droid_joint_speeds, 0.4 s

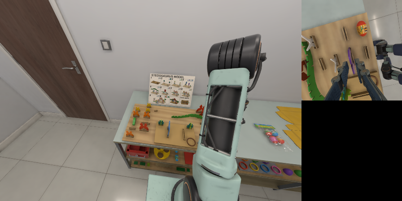R joints -1 37 -39 115 35 41 30, 406 -230 114, 0 0 -100, -100 2 0, 22. Torso joints 353. Base. Camera 2 145 735, 73 9 -68, 12 -99 0

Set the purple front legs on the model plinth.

[0.02, 0.02, 0.02, 0.00, 0.02, -0.02, -0.01, 0.84, 0.000, 0.000, 0.000, 0.000]
